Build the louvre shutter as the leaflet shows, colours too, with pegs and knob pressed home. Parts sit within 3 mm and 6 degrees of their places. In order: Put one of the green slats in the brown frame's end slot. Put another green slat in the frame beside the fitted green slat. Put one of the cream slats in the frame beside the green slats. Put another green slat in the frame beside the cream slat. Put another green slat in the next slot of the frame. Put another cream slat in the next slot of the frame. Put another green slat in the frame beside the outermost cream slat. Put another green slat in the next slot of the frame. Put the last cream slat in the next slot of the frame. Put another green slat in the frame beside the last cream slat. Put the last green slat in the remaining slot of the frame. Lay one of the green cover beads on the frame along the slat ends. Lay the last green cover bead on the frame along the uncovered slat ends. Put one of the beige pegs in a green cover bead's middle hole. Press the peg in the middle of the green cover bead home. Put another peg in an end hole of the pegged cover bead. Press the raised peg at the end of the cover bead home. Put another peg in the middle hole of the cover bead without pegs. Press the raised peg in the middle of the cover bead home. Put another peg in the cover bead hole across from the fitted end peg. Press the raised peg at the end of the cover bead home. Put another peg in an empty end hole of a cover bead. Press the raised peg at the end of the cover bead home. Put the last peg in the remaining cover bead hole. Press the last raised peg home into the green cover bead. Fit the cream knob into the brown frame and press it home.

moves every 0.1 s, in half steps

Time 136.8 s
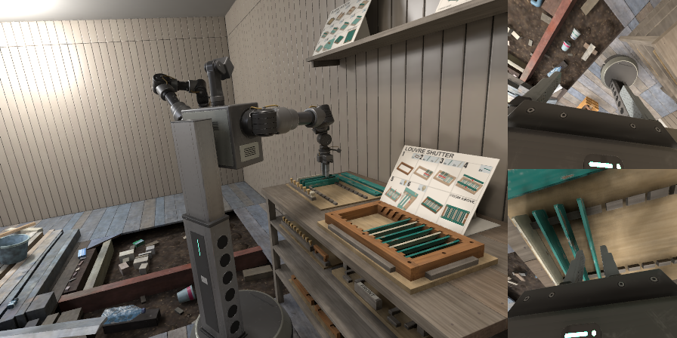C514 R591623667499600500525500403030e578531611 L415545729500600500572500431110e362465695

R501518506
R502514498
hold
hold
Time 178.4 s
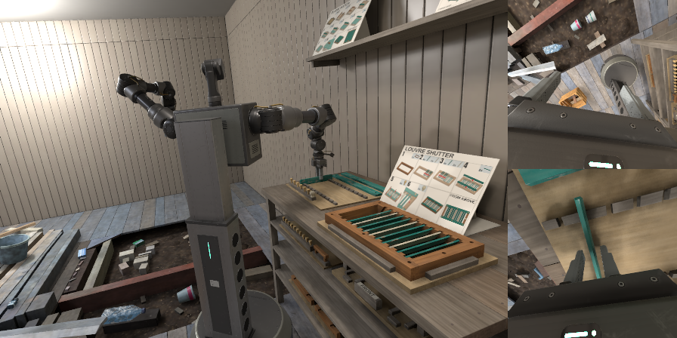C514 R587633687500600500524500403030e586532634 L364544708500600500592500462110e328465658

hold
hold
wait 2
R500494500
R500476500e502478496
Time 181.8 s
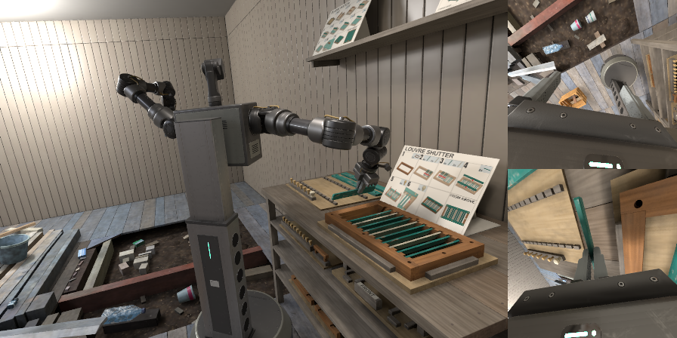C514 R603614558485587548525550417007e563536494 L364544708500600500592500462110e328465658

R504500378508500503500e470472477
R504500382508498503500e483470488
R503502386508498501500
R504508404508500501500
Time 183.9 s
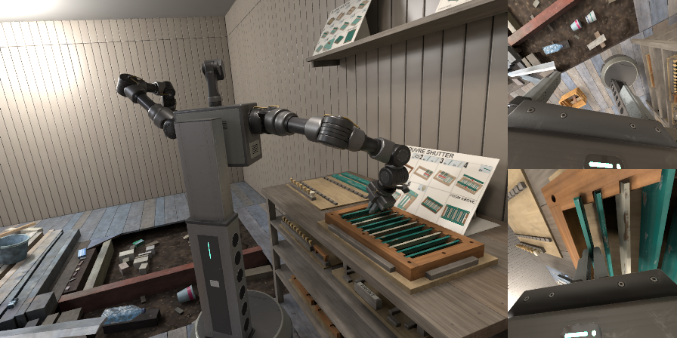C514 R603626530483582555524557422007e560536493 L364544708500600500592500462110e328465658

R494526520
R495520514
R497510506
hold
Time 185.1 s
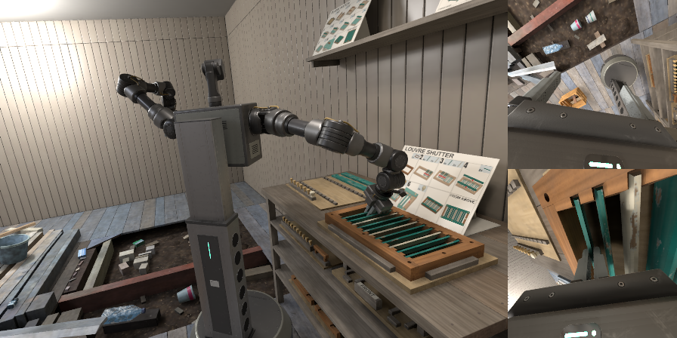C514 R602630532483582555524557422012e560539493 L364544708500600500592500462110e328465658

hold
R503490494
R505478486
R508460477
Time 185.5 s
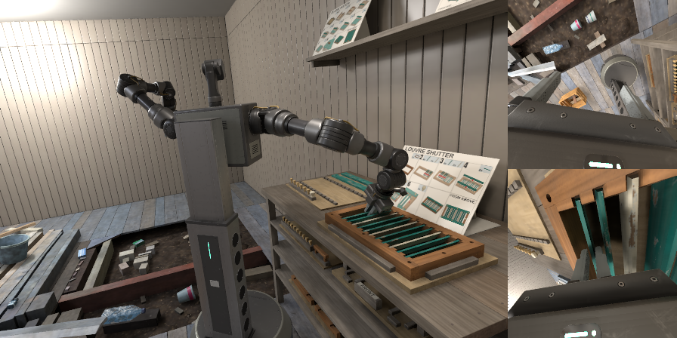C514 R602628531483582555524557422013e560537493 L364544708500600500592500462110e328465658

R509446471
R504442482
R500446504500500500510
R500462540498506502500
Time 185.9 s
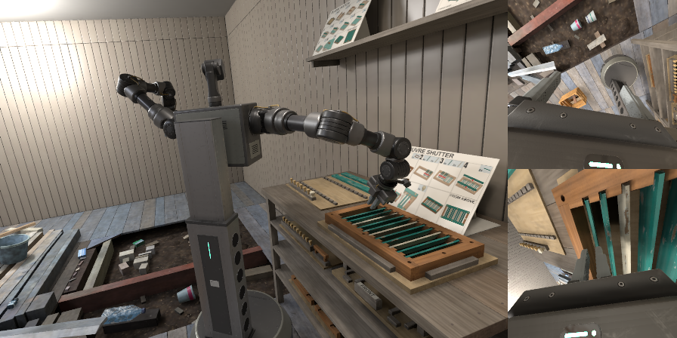C514 R603619528483582555524557422013e559530492 L364544708500600500592500462110e328465658

R505476573496512504523
R512492600494520503500e496540498
R519504612491526505516e505552509
R524510617489530505500e524556519
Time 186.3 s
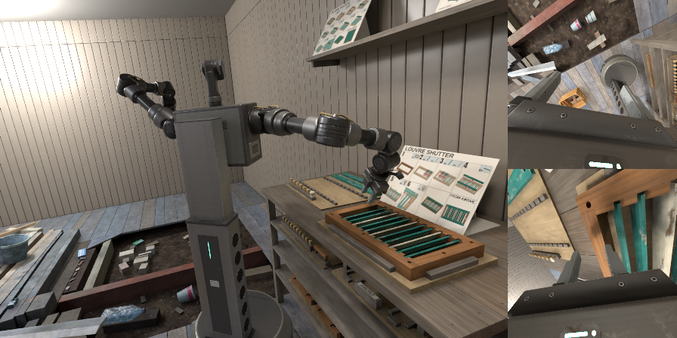C514 R605615545487584553513554417052e558535491 L364544708500600500592500462110e328465658

R524510617489530507506
R523508613489532507500
R521508607487534507500
R520506599487536507500e554518542
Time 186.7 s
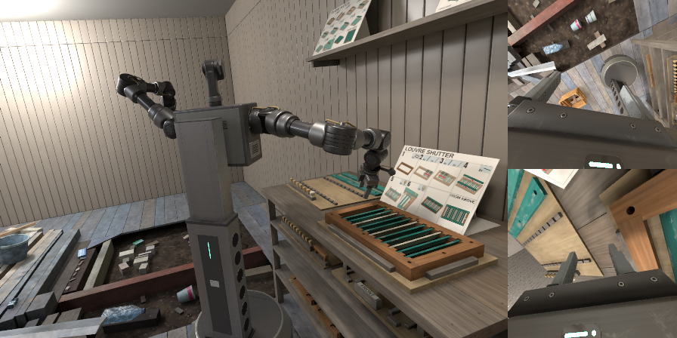C514 R609617564493587549495548413058e566542498 L365544708500600500592500462110e328465658

R519504590485536507500e559512548
R519500590485538509500e563508555
R519500590485540509500e570496563
R519500590487540509500e573488572
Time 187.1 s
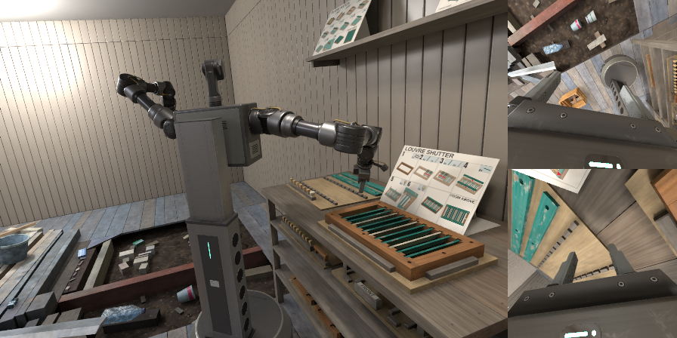C514 R613618584500592540468538413058e578543508 L364544708500600500592500462110e328465658

R519502590485538509500e576474580
R517500590485538509500e579466594
R519500588485538507500e578450604
R519500586485538507500e571438610
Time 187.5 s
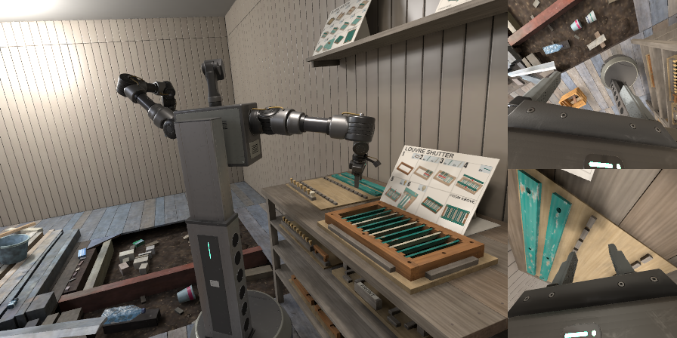C514 R617618602504595530445527421058e594537526 L365544708500600500592500462110e328465658

R517500586485538509500
R515500588485538509500
R515500590487538509500e543464631
R515500590487538507500e533474634
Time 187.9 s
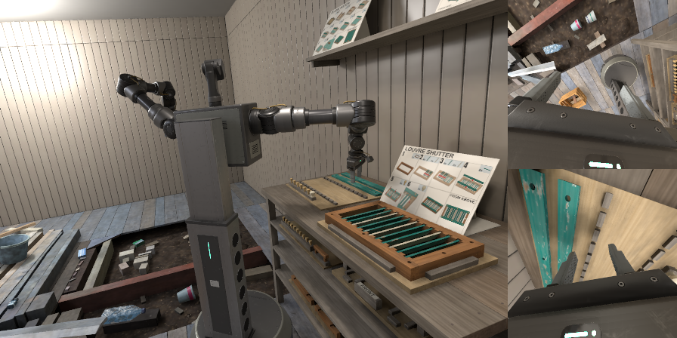C514 R620618619505598519425516436058e605526551 L364544708500600500592500462110e328465657

R515500592485538507500e523484635 Le500500502
R516500598487536507500e512486642
R517502610487532507500
R520498617489530507500
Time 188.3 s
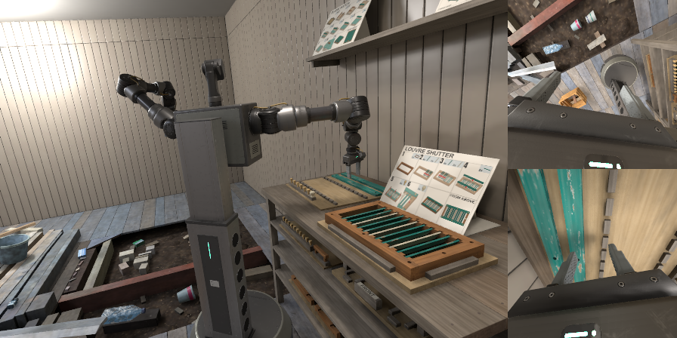C514 R623619635504599510412508453058e607524578 L364544708500600500592500462110e328465658

R520500617489530507500
R518510602489528505500
R515522588490526503500
R510538559494516501500
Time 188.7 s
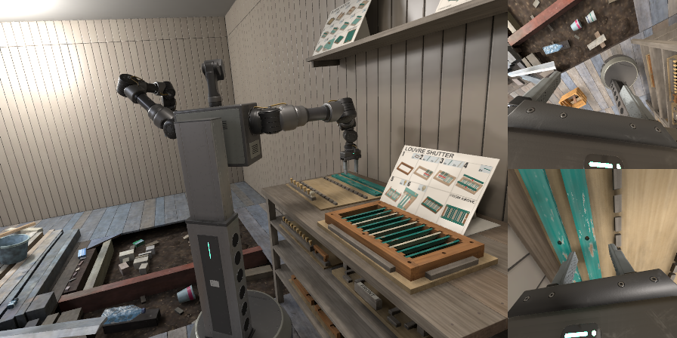C514 R626620657500600502405501470058e602526607 L364544708500600500592500462110e328465658

R508550539498508500500
R506548517
R503534506
R502518500
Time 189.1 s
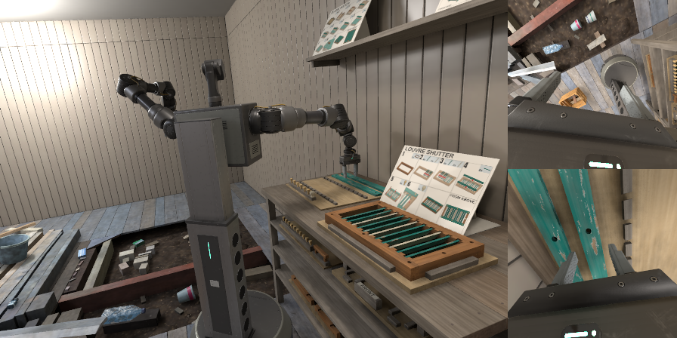C514 R627629664500600500403500475058e597533617 L365544708500600500592500461110e328465658

R500508500
R500504500500500500500
hold
hold
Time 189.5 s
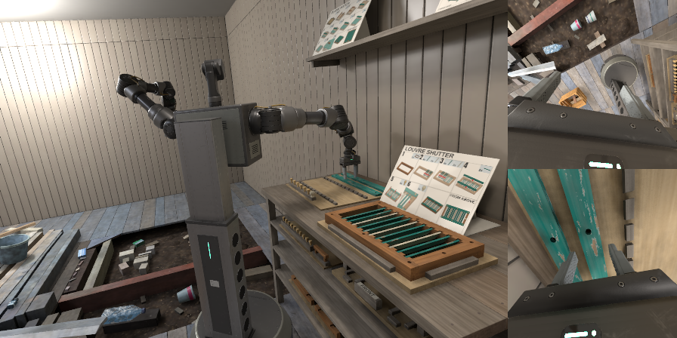C514 R627630664500600500403500475058e597534617 L364544708500600500592500462110e328465658

hold
hold
R500516498
R502534498
R502540496500502500500
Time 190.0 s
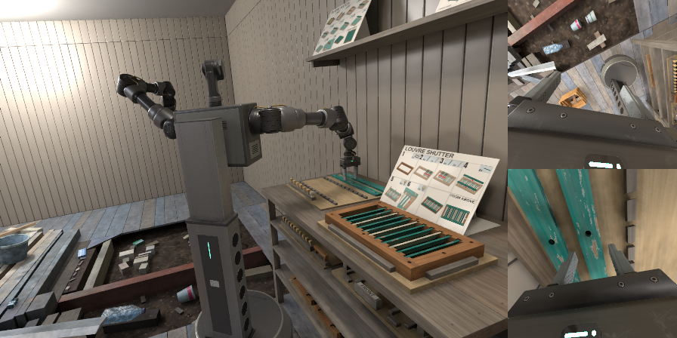C514 R627633664500600500403500475058e596536618 L364544708500600500592500462110e328465658

R502532498
R500518498
hold
R500500500
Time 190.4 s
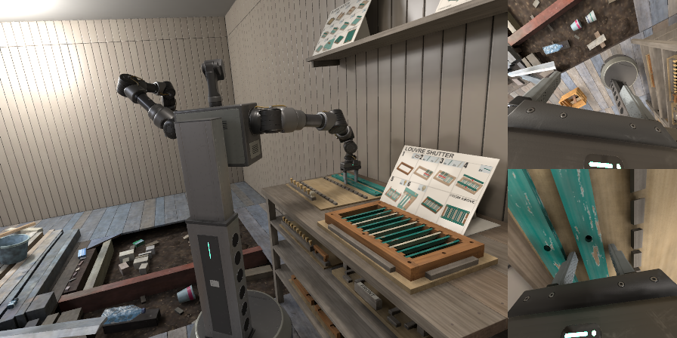C514 R628637663500600500403500476058e595539619 L365544708500600500592500462110e328465658

R500500500500500500460
R500500500500500500460
R500500500500500500460
R500500500500500500460
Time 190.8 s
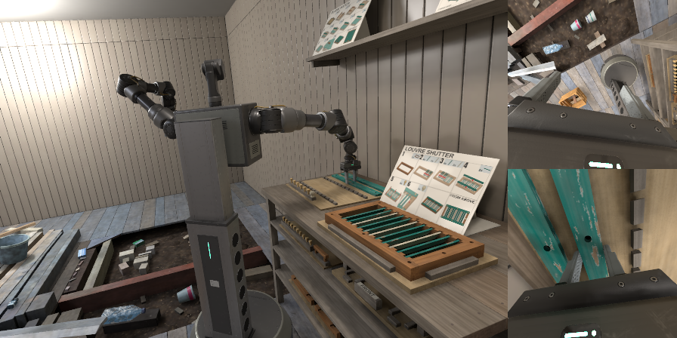C514 R628638663500600500403500476040e595539619 L364544708500600500592500462110e328465658

R500500500500500500490
R500500500500500500490
R500496500500500500490
R500476500
R500450500e511458487
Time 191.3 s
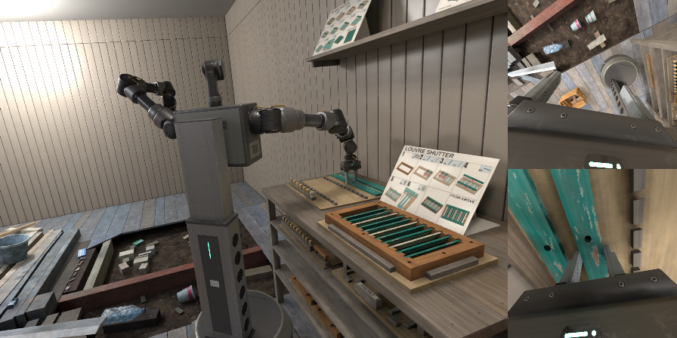C514 R628636663500600500403500476040e596538618 L365544708500600500592500462110e328465658

R498420500
R493404493
R478416482
R465442466
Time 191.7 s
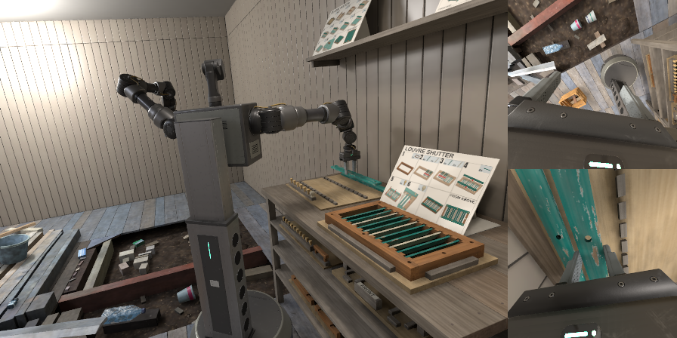C514 R626621662500600500403500476040e600527612 L364544708500600500592500462110e328465658

R458474439
R460490414
R479498391
R498498381500498502500e522492382
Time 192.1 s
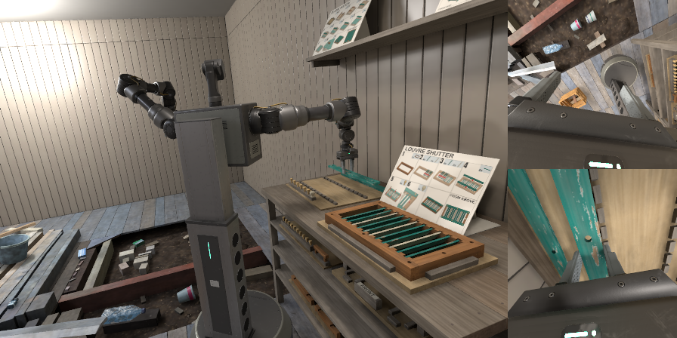C514 R619617648500600500403500476040e606524593 L365544708500600500592500462110e328465658

R514500377
R518500377
R520500377
R520500377500498500500
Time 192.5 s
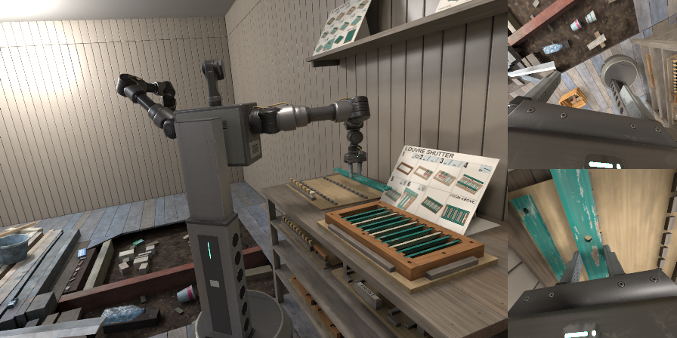C514 R623617624500600500403500475040e607524570 L365544708500600500592500462110e328465658

R521500375
R518500377
R518498377498500500500
R520498377498498500500
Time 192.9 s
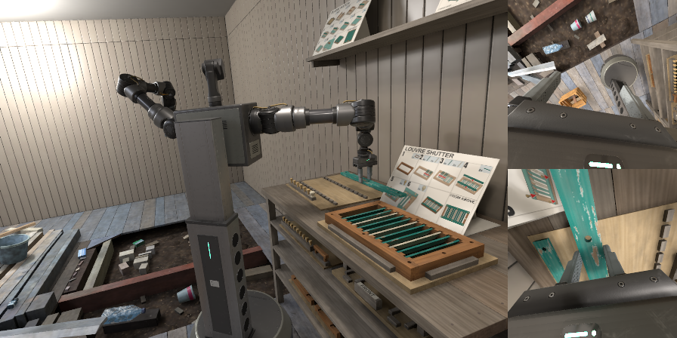C514 R627617600500600500403500474040e604527549 L365544708500600500592500462110e328465658

R520500379
R520502377
R520500379500500500500
R518498377500498500500e463494426
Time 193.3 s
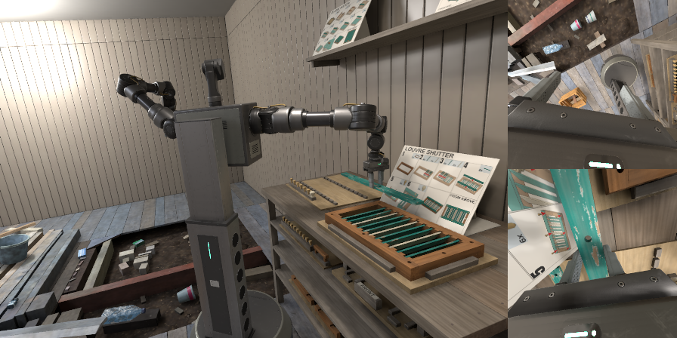C514 R631618577499600501404500473040e597530531 L365544708500600500592500462110e328465658

R518498377e464474434
R520498377e465462446
R522496378498500498500e468468455
R522496378
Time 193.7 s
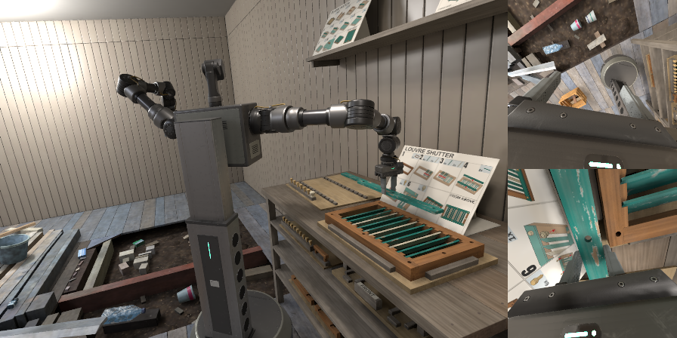C514 R634618556499600501404499472040e590524520 L364544708500600500592500462110e328465658

R520496379
R518498377498498500500
R520496377
R518496379
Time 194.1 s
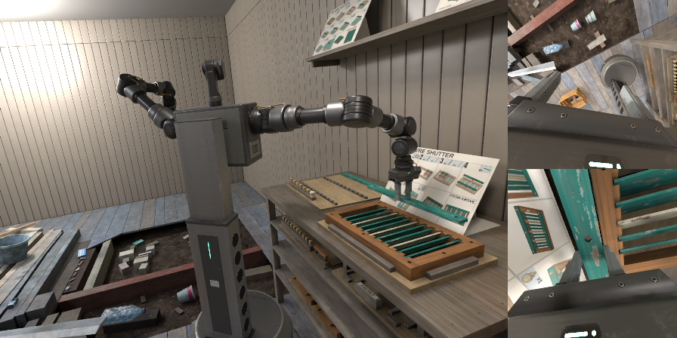C514 R639617530499600500405500470040e586521514 L365544708500600500592500462110e328465658

R517498395
R514504417
R509508447
R505512472
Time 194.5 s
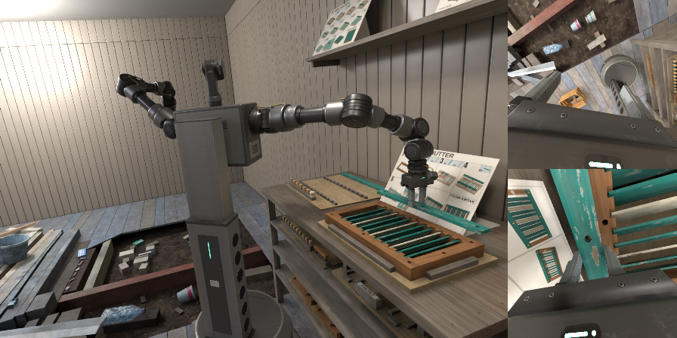C514 R642617513500600500404500470040e586521514 L364544708500600500592500462110e328465658

R501510488
R500506496
hold
hold
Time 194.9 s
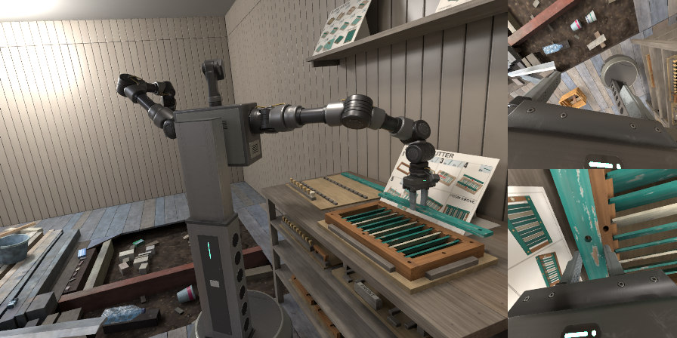C514 R642619511500600500404500471040e586522515 L365544708500600500592500462110e328465658

hold
R482504494e484508478
R465510490e471504467
R457514486
R465514488
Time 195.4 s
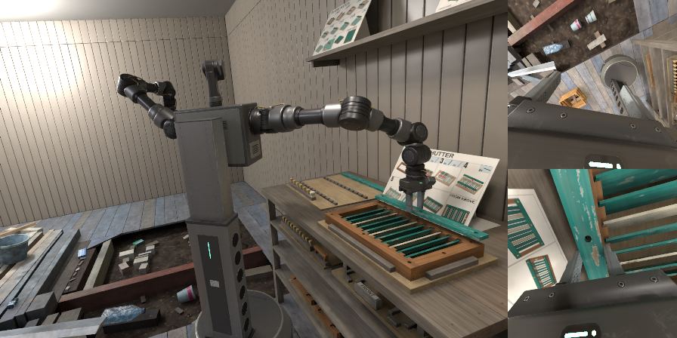C514 R637621509500600500404500471040e582522510 L365544708500600500592500462110e328465658

R479516494
R490516499
R498512500
R500510500
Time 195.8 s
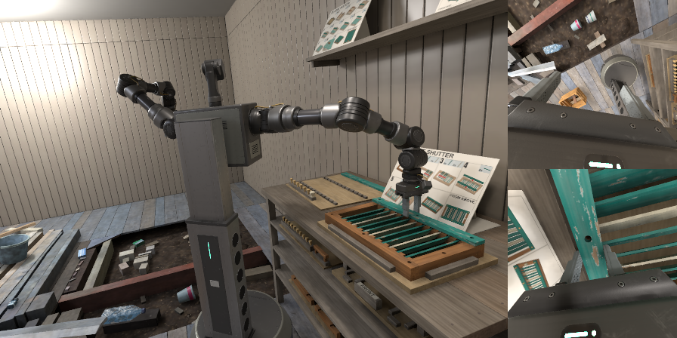C514 R634624509500600500404500471040e581523508 L364544708500600500592500462110e328465658

hold
hold
hold
hold
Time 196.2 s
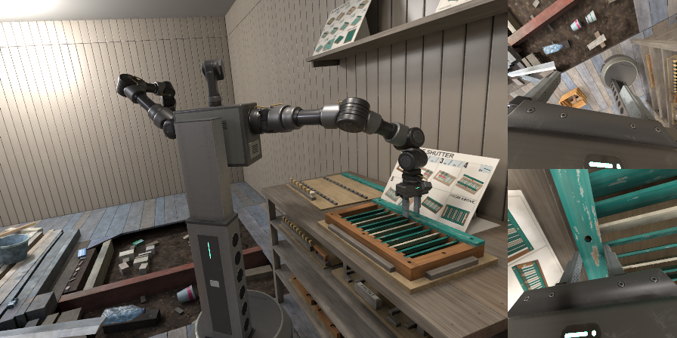C514 R634625509500600500404500471040e581524508 L364544708500600500592500462110e328465658

R500502500500500500513
hold
hold
hold
